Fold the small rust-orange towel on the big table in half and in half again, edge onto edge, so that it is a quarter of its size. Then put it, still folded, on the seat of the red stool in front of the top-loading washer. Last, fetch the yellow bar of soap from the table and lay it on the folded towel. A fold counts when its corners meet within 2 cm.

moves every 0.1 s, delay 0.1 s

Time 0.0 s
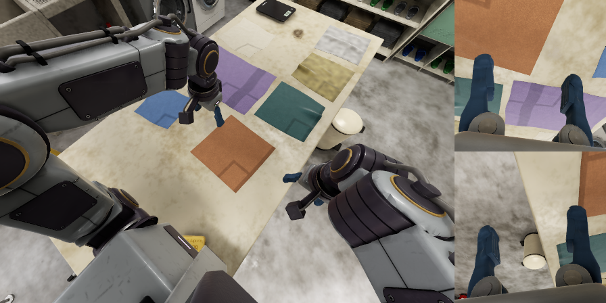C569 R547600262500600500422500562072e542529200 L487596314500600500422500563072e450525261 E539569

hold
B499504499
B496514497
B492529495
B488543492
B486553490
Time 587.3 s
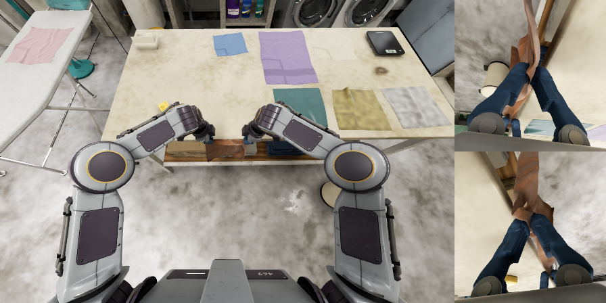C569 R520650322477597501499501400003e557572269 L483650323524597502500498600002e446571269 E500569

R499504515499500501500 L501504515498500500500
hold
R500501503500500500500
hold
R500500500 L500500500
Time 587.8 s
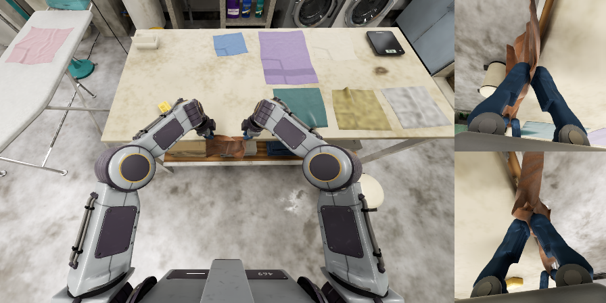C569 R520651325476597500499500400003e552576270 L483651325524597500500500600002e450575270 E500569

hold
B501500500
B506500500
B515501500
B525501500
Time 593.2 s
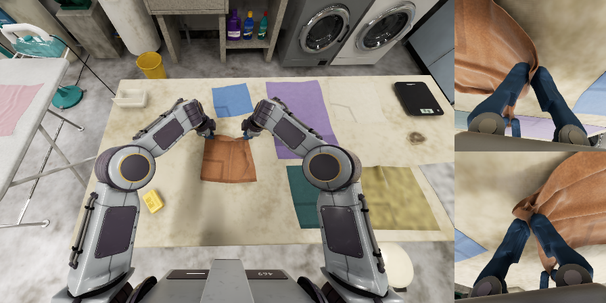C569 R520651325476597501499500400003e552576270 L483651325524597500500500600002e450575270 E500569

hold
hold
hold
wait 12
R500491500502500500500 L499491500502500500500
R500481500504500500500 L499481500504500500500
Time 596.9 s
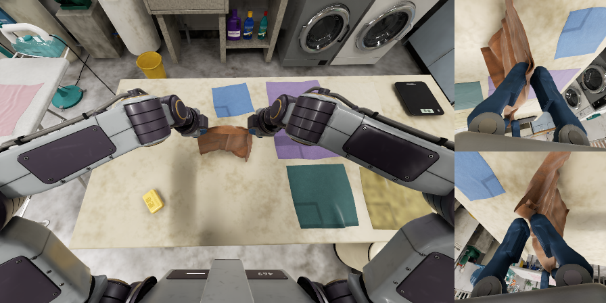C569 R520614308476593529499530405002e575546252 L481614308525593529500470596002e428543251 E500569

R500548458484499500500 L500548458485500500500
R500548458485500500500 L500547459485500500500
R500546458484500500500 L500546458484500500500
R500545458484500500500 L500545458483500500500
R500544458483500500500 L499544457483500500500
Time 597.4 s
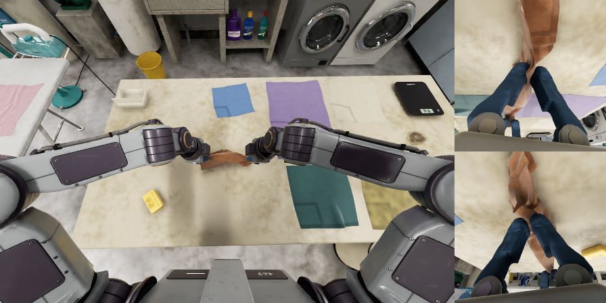C569 R520633291476597508499508400002e577554257 L481633291524597508500491600002e426550256 E500569

R500543458483500500500 L499542458483500500500
R500539461484500500500 L499539461484500500500
R500534465485500500500 L500534465485500500500
R501528471488499500495e500522510 L500528472488500500500
R501522477490499500500 L500522477491500500500
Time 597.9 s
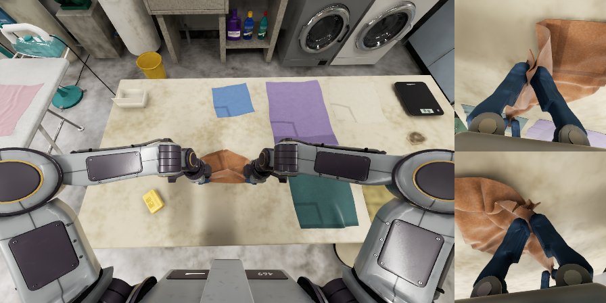C569 R520650275476596487499486401002e577562262 L481650275524596486500514599002e426559262 E500569

R501514485 L500514486494500500500
R500507493497500500500
L500502498
hold
R500500500
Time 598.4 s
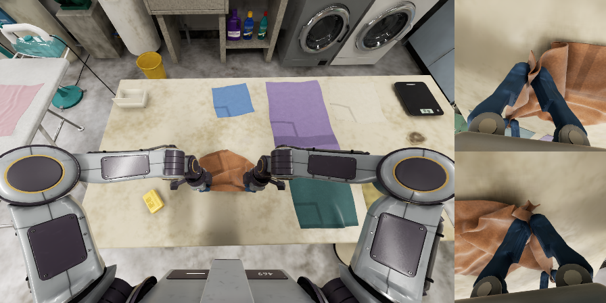C569 R520655270476595480500479402002e577566263 L481655270524595480500521598002e427562263 E500569

hold
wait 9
B499500500
B490500500
B475500500
B460500500
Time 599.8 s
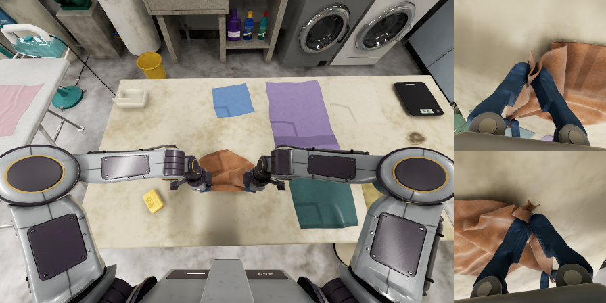C569 R520655271476595480500480402002e577566263 L481654271524595480500521598002e427562262 E500569

B453499500
L500501498 B456499499
B469500499
B486500500
hold
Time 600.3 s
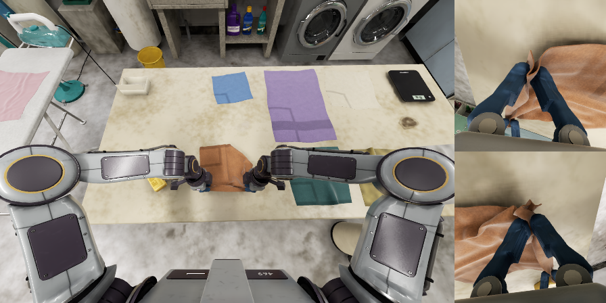C569 R520655270476595480500479402002e577566263 L481655270524595480500521598002e426561263 E500569

hold
hold
hold
hold
hold
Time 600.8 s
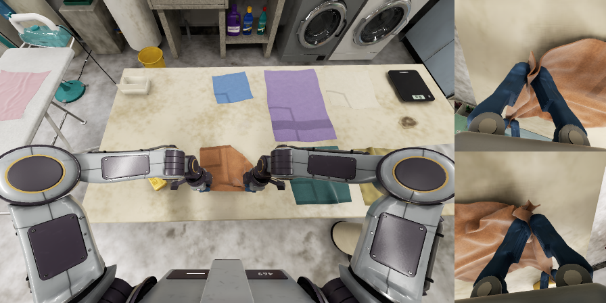C569 R520655270476595480500479402002e577566263 L481655270524595480500521598002e427562263 E500569

hold
R500503498497500500500 L500503498497500500500
R499506497494500500500 L499506497494500500500
R499509496490500500500 L499509495491500500500
R498510495489500500500 L498510495489500500500
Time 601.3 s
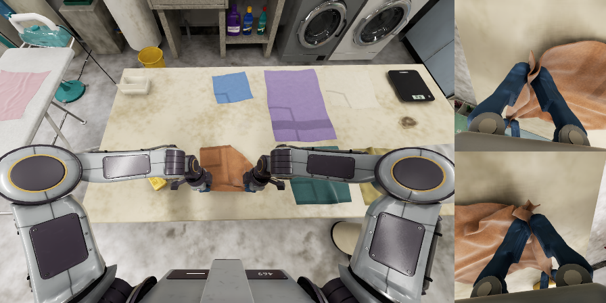C569 R520656270476594477500476403002e576567264 L481656270524594476500524597002e427563264 E500569

R499510495489500500500 L498510495489500500500
R499509495491500500500 L498509496490500500500
R499506497494500500500 L499506497
hold
R500501499
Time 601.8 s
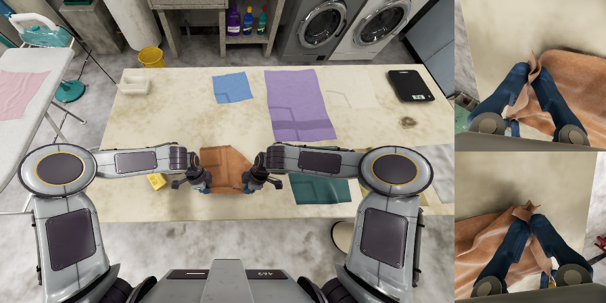C569 R519659268476590464500463407002e574571266 L480659268524590464500537593002e428567266 E500569

hold
hold
hold
hold
hold
R500500500499500500500
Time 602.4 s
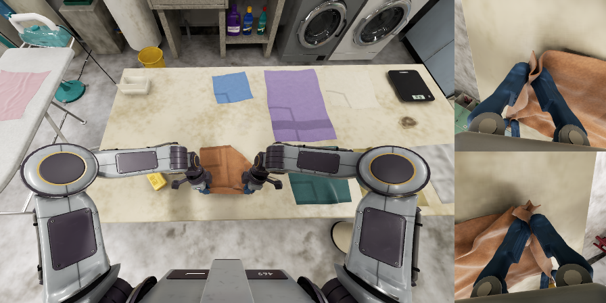C569 R520659268476590464500463407002e574571266 L480659268524590464500537593002e429567266 E500569

hold
hold
hold
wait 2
R500504499 L500504499
R500508499501500500500 L500508499501501500500
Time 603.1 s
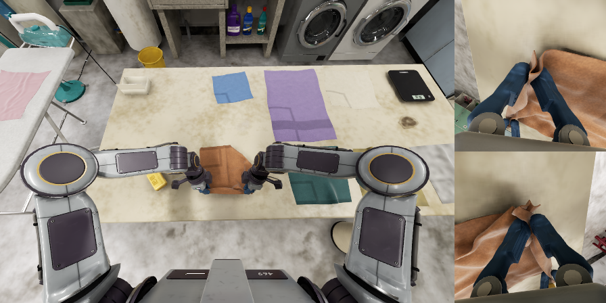C569 R519660268476590463500462407002e574571266 L480660268524590464500537593002e429567266 E500569

R500511499505500500500 L500511499505501500500
R500511500510501500500 L500511500510501500500
R500508500515501500500 L500508501515500500500
R500505501518500500500 L500505502518500500500
R500503502519500500500 L500503502519500499500
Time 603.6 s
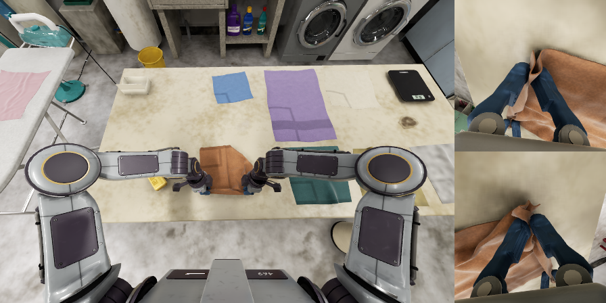C569 R519664268476595479499478402002e575572266 L480664268524595479501521598002e428567266 E500569

R500502503519500500500 L500502502519500499500
R500502502517500500500 L500502502517500500500
R500501502514500500500 L500501502514500500500
R500500501509500500500 L500500502509500500500
R500500501505500500500 L500500501505500500500
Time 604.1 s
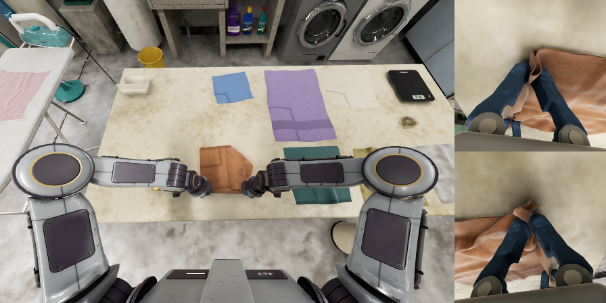C569 R519664269476597499499498400002e576570265 L480664269524597499501501600002e428565265 E500569

hold
hold
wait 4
L500501500
L500503500
L500504500
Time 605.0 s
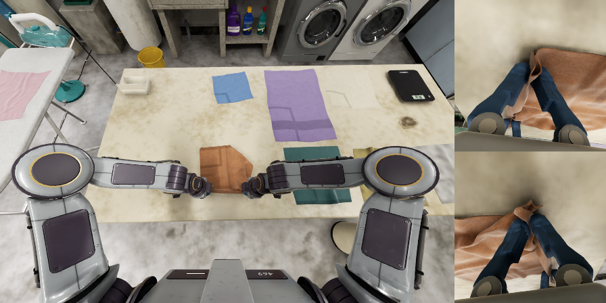C569 R519664269476597500499499400002e575570265 L480664269524597499501500600002e428565265 E500569

L500504500
L499505500
L499506500
L500500500
hold
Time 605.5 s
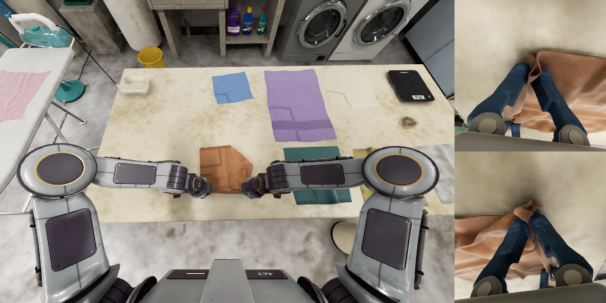C569 R519664269476597500499499400002e575570265 L480665269524597499501500600002e428566265 E500569

hold
L500500500
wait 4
R500500500500500500522 L500500500500500500528
hold
hold
hold
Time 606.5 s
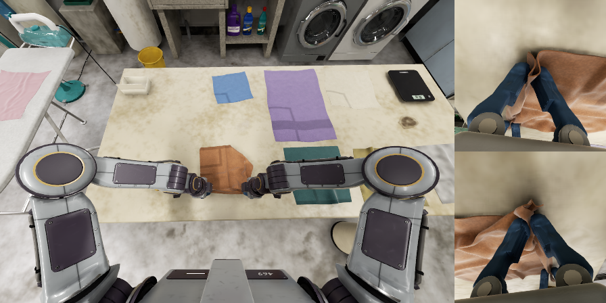C569 R519664269476597500499499400007e575570265 L480665269524597499501500600007e428566265 E500569

hold
hold
hold
hold
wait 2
R500493500500500500506 L500494500
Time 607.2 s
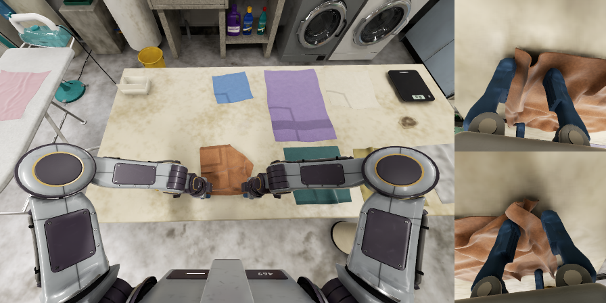C569 R519664269476597500499499400024e575570265 L480665269524597500501500600030e428566265 E500569

R500486500500500499510 L500486501500500501503
R503478502500500497500 L499477502500499503500
R507475503500500495517 L498472503500499505511
R514474505500500491500 L495472504500499509500
R520475506500500488521 L493474506500500512511
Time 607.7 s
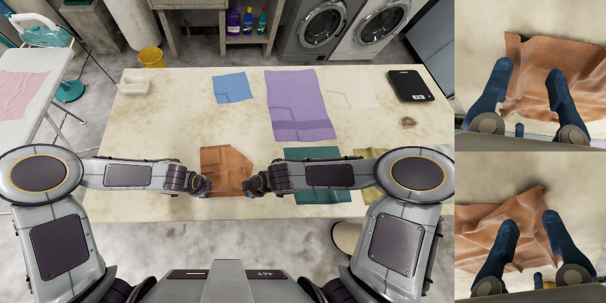C569 R522655270482598500499500400036e576562262 L479655270518598500500500600043e429558262 E500569

R523478507500500487500 L492477507500500513500
R522481507500500487509 L492480508500500513505
R519484506500500488500 L493484506500500512500
R516487505500500490500 L494487505500500510500
R511491503500500493500 L496491503
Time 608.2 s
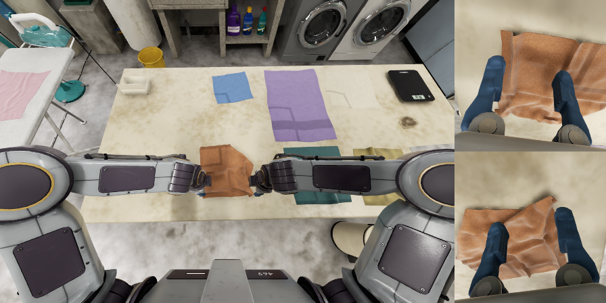C569 R530648272497600500499500400050e573554259 L476649272503600500500500600050e436550259 E500569

hold
hold
L500500500
hold
hold
R497506506500500500460 L503507503500500500486
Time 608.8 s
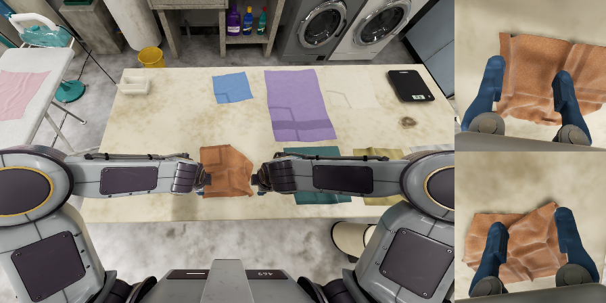C569 R531647272500600500500500400050e572553258 L476647273500600500500500600050e437549258 E500569

R494511512500500500460 L506513506
R491517519500500500460 L509520509
R489519522500500501460 L511523511
R488520523500500501462 L512524511
R489519522 L512523511500501500500
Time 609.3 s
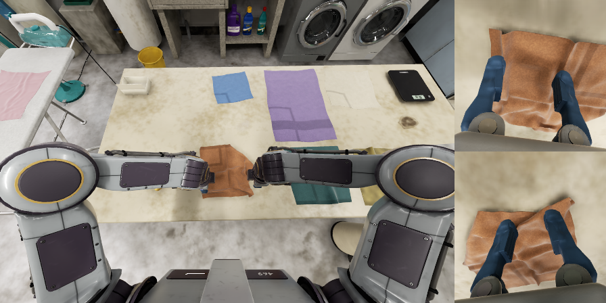C569 R527654280500600499499499400016e567558263 L480656276500600500500500600047e442555262 E500569

R490517519 L511520509
R492514515e490515508 L508517507
R495509510 L506511504
hold
L501501501
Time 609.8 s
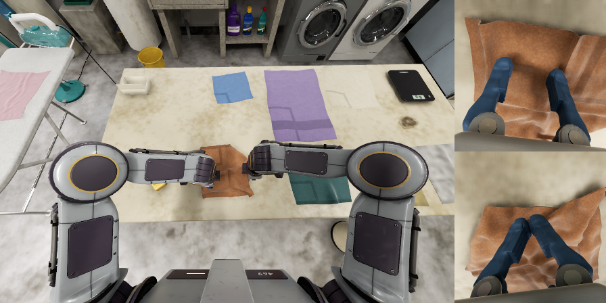C569 R525658285500600500499500400000e563563266 L483661279500600499501501600036e447560265 E500569

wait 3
L500501500
L500502500
L500505500500499500500
L500506500
L500507500
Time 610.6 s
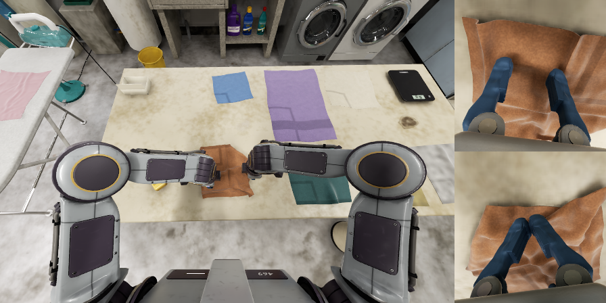C569 R525658285500600500499500400000e563563266 L483662279500600500500500600036e447561265 E500569

L500506500
L500506500
L500506500
L500507500e499507503
L500506500e499507503
